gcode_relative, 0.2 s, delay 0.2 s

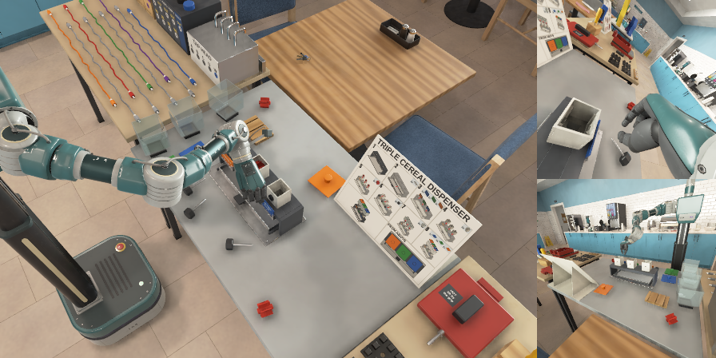R 568 -422 190, -3 -20 -98, -19 -96 20, 2, tips 15 35 124, 16 60 126, 6 44 73, -10 40 66, -21 39 59. Base. Camera 164 -1031 1320, 34 47 -82, 81 -59 0

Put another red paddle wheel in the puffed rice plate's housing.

G91 G1 X-30.4 Y-46.0 Z-11.7 A-1.7 B0.1 C-2.1 S2.1
